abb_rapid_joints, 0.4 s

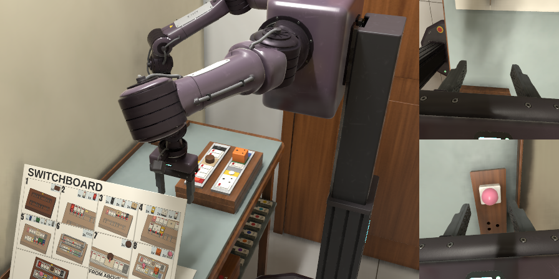R joints 83 22 -115 62 -62 7 42, 571 -182 111, 0 0 -100, 100 1 0, 59. L joints 96 71 -123 134 -68 -18 -120, 294 260 181, 0 0 -100, 100 2 0, 70. Torso joints 849. Base. Camera -171 1081 935, 35 -77 -53, -91 -40 -1
T_ROB_R: MoveAbsJ [82.9,22.3,-115.2,61.9,-61.8,6.6,42.4], vmax, fine, tool0;
T_ROB_R: g_MoveTo 59.5;
T_ROB_L: MoveAbsJ [95.9,71.0,-123.4,133.9,-67.9,-17.5,-120.2], vmax, fine, tool0;
T_ROB_L: g_MoveTo 69.7;
Set_torso [849.2];
Set_base [0.0,0.0,0.0];

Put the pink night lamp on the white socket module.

T_ROB_R: MoveAbsJ [77.9,18.6,-116.2,54.6,-58.3,6.6,40.7], vmax, fine, tool0;
T_ROB_R: g_MoveTo 53.5;
